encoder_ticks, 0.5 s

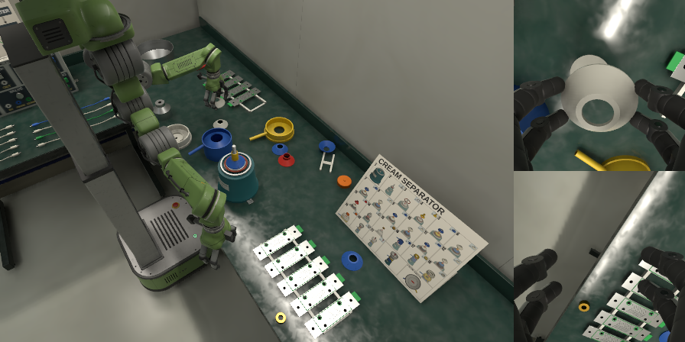R joints 88 -8 65 47 132 132 13, 97 -642 987, 0 0 -100, 86 51 0, 79, tips 19 -47 147, 18 48 147, -18 48 147, -18 -48 147. L joints -17 1 30 70 134 128 -3, 492 74 909, 0 0 -100, 89 45 0, 63, tips 18 39 143, 18 -40 144, -18 -39 144, -18 39 143. Torso joints 838. Base. Camera -53 -1101 1919, 35 54 -77, 83 -56 -2
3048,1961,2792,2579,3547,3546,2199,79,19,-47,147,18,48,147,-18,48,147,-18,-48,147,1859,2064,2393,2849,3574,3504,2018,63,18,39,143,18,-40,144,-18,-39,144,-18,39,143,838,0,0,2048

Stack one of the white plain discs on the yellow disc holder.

3049,1961,2793,2579,3547,3547,2198,79,19,-47,147,18,48,147,-18,48,147,-18,-48,147,1762,2185,2340,2760,3602,3467,2092,48,18,37,143,18,-34,143,-18,-35,144,-18,35,144,838,0,0,2048
